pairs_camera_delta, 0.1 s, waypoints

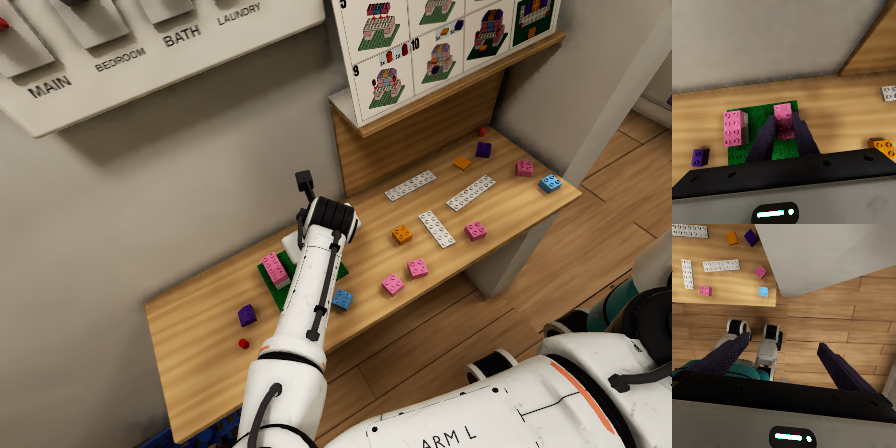R 565 -209 509, 13 56 82, 91 -39 13, 128. L -46 39 718, -14 16 98, 85 -49 20, 30. Base. Camera 652, -13 -56 -82

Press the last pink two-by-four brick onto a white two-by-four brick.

R: position x=-2 y=-1 z=+1 rotation rx=-0.3 ry=+0.0 rz=+0.0 | L: position x=+0 y=+2 z=+2 rotation rx=-1.0 ry=+0.6 rz=-0.4 grip=+12 | base forward=+0 left=+0 turn_left=+0.0
